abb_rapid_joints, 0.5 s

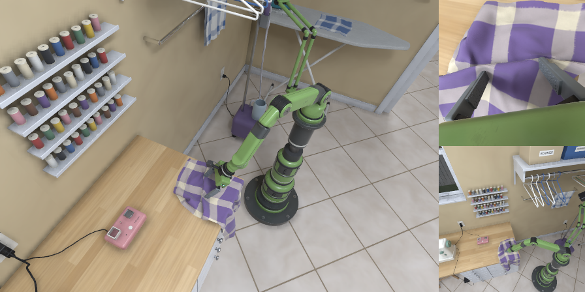R joints -20 68 77 -78 23 -83, 588 135 777, 54 -15 -83, -28 -96 0, 104. Camera 816 718 1866, -26 -56 -78, -94 35 6
MoveAbsJ [-20.4,67.9,77.2,-78.0,23.5,-83.5], vmax, fine, tool0;
g_MoveTo 103.7;

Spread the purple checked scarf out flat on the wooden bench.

MoveAbsJ [-18.7,70.0,72.9,-74.5,24.1,-88.7], vmax, fine, tool0;
g_MoveTo 104.0;
